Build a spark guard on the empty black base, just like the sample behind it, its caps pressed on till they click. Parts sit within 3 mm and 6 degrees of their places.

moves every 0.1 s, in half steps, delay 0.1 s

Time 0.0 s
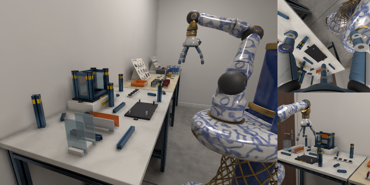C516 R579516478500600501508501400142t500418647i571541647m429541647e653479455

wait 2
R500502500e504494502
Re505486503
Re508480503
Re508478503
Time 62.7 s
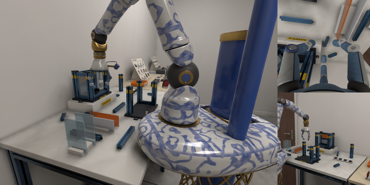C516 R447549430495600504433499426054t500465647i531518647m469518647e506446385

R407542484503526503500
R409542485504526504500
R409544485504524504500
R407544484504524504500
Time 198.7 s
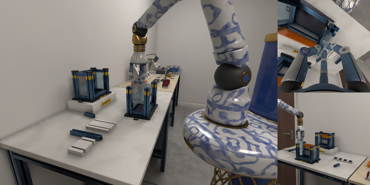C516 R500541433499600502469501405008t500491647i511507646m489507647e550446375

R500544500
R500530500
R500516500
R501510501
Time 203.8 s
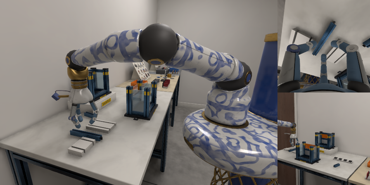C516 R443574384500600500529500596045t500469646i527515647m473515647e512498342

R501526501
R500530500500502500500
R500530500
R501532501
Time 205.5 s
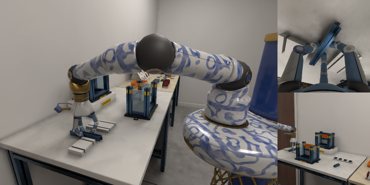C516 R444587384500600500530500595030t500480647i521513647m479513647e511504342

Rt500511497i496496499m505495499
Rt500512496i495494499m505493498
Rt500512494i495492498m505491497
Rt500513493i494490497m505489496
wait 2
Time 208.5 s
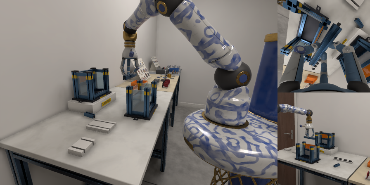C516 R487536452498600499406498533027t500482647i519512647m481512647e526462381

R501526501
R500508500
hold
hold
hold
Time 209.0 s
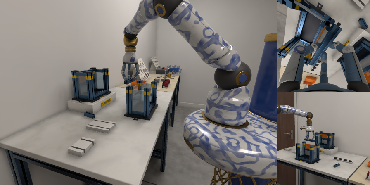C516 R488541453498600500405498532027t500482647i519512647m481512647e525463381

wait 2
R516500509501498499500
R530500519503496497500
R533500522
R526502517504498499500e501500501
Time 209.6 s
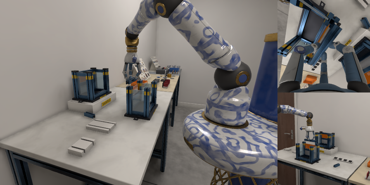C516 R491541455499600501405498530027t500482647i519512647m481512647e526462382

R514504509
R504504502
R501506501501502499500
R500508500
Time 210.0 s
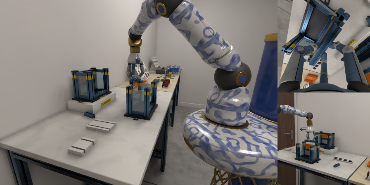C516 R494542457499600503404498529027t500482647i519512647m481512647e526462382

R497508497
R497508497500502500500
R497506497
R497506497
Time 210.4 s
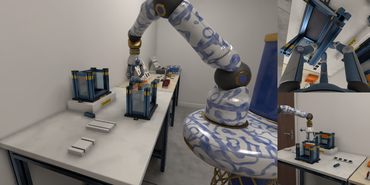C516 R494544457500600503405499531027t500482647i519512647m481512647e525463382

R499506499497498500500
R500506500496498501500
R501504501
R501502501499498501500
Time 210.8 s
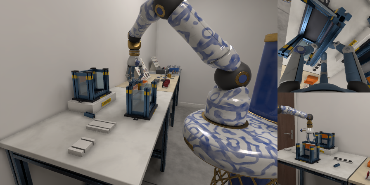C516 R494545457499600502405499530027t500482647i519512647m481512647e525464383

R501504501497500503500
R501504501496500501500
R501502501497500500500
hold
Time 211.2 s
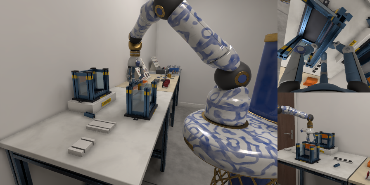C516 R494546457498600499405499530027t500482647i519513647m481512647e525464384

hold
R500504500
R500510500
R500512500
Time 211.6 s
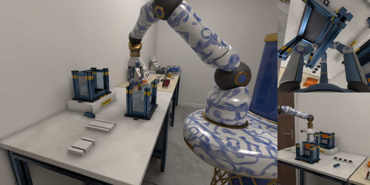C516 R494547457498600499405499530027t500482647i519512647m481512647e525464385

R500510500
hold
hold
hold
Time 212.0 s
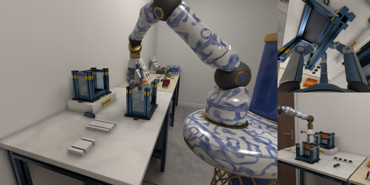C516 R494549457498600499405499530026t500482647i519512647m481512647e524464385

R500502500t500501500i501499500m500499500
Rt500501500i499500500m501500500
Rt500499500i501500500m499500500
Rt500499500i502500500m498500500
R500500500t500498500i503501500m497501500
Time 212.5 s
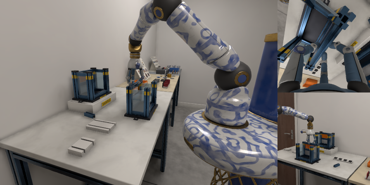C516 R494549457498600499405499530029t500480648i519514648m481513647e524464385

Rt500498499i503501500m497501500
Rt500490499i508503500m492504500
Rt500486499i511505499m488505500
Rt500483499i514507499m485507499
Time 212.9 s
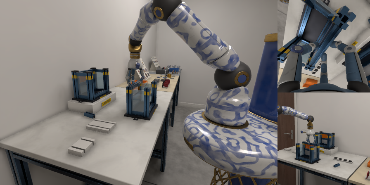C516 R494549457498600499405499530040t500474647i524515647m475515647e524465385

Rt500483500i515508500m484508500
Rt500483500i516508500m484509500
Rt500482500i516509500m483510500
Rt500482500i517509500m483510500
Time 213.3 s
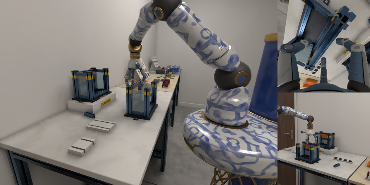C516 R494549457498600499405499530081t500452647i541524647m457525647e524465385

Rt500482500i517510500m483510500
Rt500481500i517509500m484509500
Rt500482500i516509499m485509499
Rt500485500i512507499
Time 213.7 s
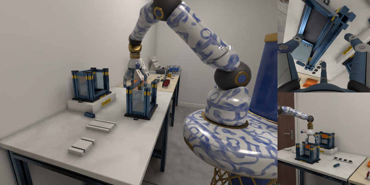C516 R494549457498600499405499530128t500429647i562536648m437537647e524465385

Rt500493500
Rt500497500
hold
hold
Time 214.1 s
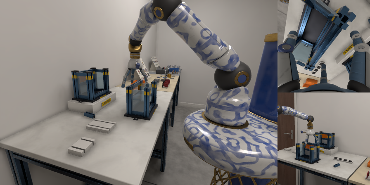C516 R494549457498600499405499530142t500418647i571541646m429541646e524465385

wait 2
R499500501
R497492500
R497480500
R488474492500492500500
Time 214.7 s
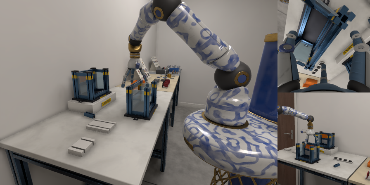C516 R494548457498600499405499530142t500418647i571541647m429541646e524464385

R467480478500478500500e499500487
R444484462500464500500e494502481
R428482449501452499500e495502480
R421484442501446499500e494506481
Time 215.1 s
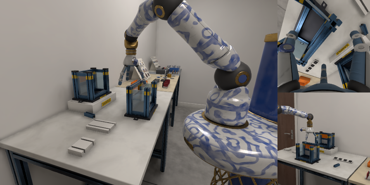C516 R487544453499600499401499515142t500418647i571541647m429541646e524464383

R418488442501446501500e489512485
R415500442500446500500
R420514443500446500500
R425530446499450501500
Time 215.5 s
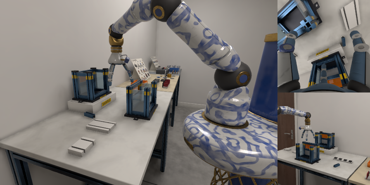C516 R469541440500600500404500473142t500418647i571541647m429541646e521467379

R432548451500456503500
R444554462501462501500
R458544471500472500500
R473528482499482501500
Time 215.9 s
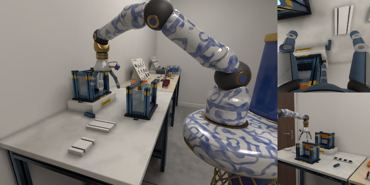C516 R454551429500600500419500442142t500418647i571541647m429541646e516474379

hold
R499502499
hold
hold
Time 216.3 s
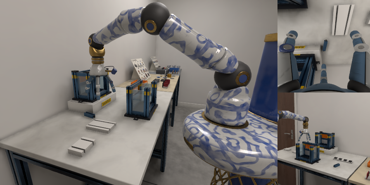C516 R450554427500600499423500436142t500418647i571541647m429541646e514476379

B503499500
B510495500
B519490500
B526486500
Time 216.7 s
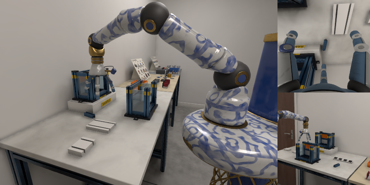C516 R449554427499600500423499436142t500418647i571541647m429541646e512476379

B531484500
B530485500
B525487500
B518490500
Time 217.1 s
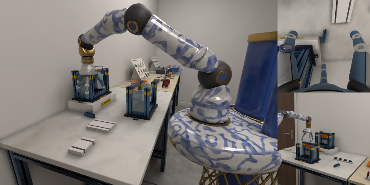C516 R434555431500600499423499436142t500418647i571541647m429541646e499476383

hold
hold
hold
hold
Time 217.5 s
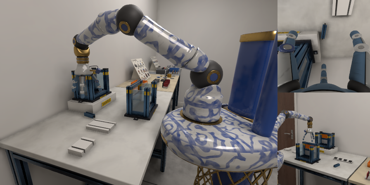C516 R430554432500600499423499436142t500418647i571541647m429541646e494476385

hold
hold
hold
hold
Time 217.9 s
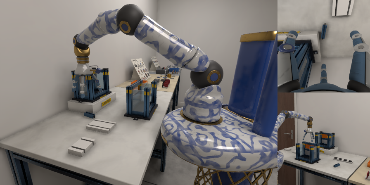C516 R430554432500600499423499436142t500418647i571541647m429541646e494476385

R486516491500490500500
R470532479500480500500
R456548469500472500500
R450556465500466500500
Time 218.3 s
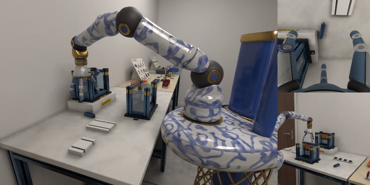C516 R427558430500600499428499430142t500418647i571541647m429541646e492479385

R447560465501464501500
R450556465501466501500
R459546469500472500500
R470532479500480500500
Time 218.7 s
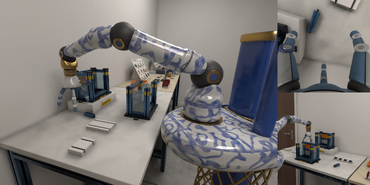C516 R415570422500600500449500414142t500418647i571541647m429541646e486491386

R485518489
R496506496500498503500
hold
R500498500
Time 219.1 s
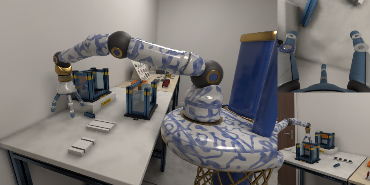C516 R411575419500600500457500410142t500418647i571541647m429541646e484496387

hold
hold
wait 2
R500526500
R501550501
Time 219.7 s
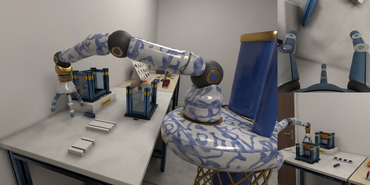C516 R411576419500600500457500410142t500418647i571541647m429541646e484496387

R501554501
R501544499
R509526495e498506486
R518508490
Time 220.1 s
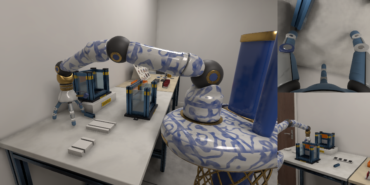C516 R412587419500600500457500410142t500418647i571541647m429541646e483501387

R523498487
R525498486
R523498487
R521496487
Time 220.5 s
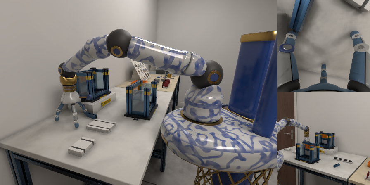C516 R417587416500600500457500410142t500418647i571541647m429541646e484496382

R509478495
R499458501
R497446503
R499446501
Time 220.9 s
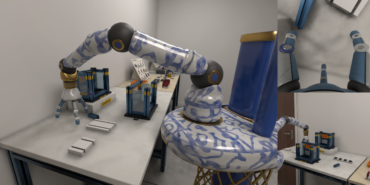C516 R418581416500600500457500410142t500418647i571541647m429541646e486491380

R499466501
hold
hold
hold
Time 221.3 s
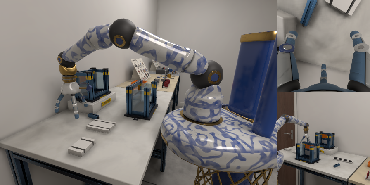C516 R418575416500600500457500410142t500418647i571541647m429541646e488488381

hold
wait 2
R523498511494502503500t500506499i495497500m505497500
R548494527488504505500t500511499i490494500m510494500e521456508
R569492538485506508500t500511500i490494500m511494500e529444517
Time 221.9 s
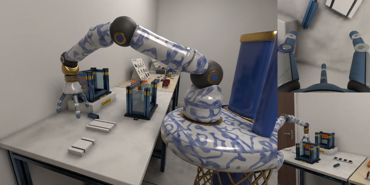C516 R421575417499600497456497410142t500421647i568540647m432540647e488486381

R576492542484508509500t500510500i491495500m510494500e535440530
R567492539485506508500t500505500i491495500m510494500e529454533
R551494530488504505500i490494500m510494500
R526498514t500505500i491494500m510494500
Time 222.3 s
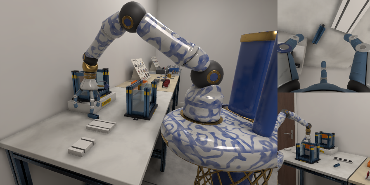C516 R436573425491599487452484414113t500434647i556533647m445532647e495474386

Rt500506500i491495500m510494500
R500500500499500499500t500507500i490495500m510494500
Rt500508500i490495500m510494500
Rt500508500i490494500m510494500
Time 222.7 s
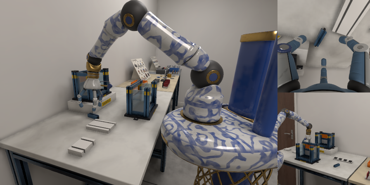C516 R438573426491598485452482414091t500441647i545526647m457525647e497472388

Rt500509500i490494500m510494500
Rt500509500i490494500m510494500
Rt500508500i489494500m509495500
Rt500511500i495497500m505497500
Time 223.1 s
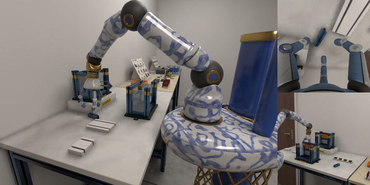C516 R438573426491598485452482414066t500452647i534520647m468518647e497472388

Rt500512500i495497500m504498500
Rt500513500m502499500
Rt500504499i493496498m506496498
Rt500501500i499499500m501500500
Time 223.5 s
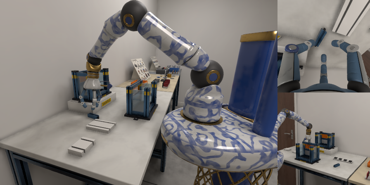C516 R438573426491598485452482414049t500466647i528516647m473516647e497472388

R500510500t500504499i496498499m503498499
R500526500t500504500i502501501m498501501
R500542500500498500500t500503500
R500548500
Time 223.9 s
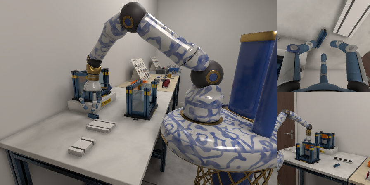C516 R438577426491598485452482414043t500469646i525515646m475514646e496474389

R500542500
R500534500
R500520500
R500508500
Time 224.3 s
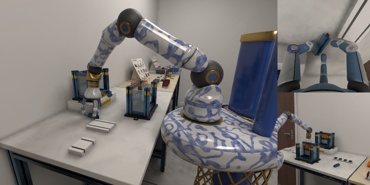C516 R438586426492598485453482414045t500469647i527516647m474515647e493478390

hold
hold
Rt500513500i493496500m507496500
hold
Rt500512500m506497500
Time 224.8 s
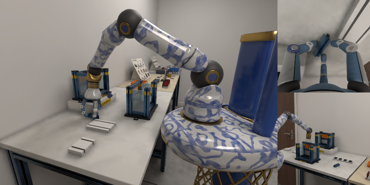C516 R438586426491598485453482414043t500471647i526515647m474515647e493478391

Rt500506500
Rt500508498i496497498m503497499
Rt500511497i495495498m504495499
Rt500512495i494493497m505494498
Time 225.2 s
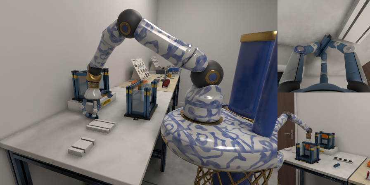C516 R438586426491598485453483414030t500480648i521514647m479513647e493478391

Rt500513494i494491496m505492497
Rt500513493i494488496m505491497
Rt500513492i494487496m505489496
hold
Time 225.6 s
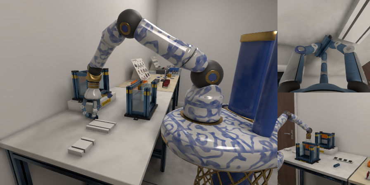C516 R438586426491598485453482414027t500482647i520513647m480513647e493478390

hold
R500472500
R501446499
R505434493e519468483
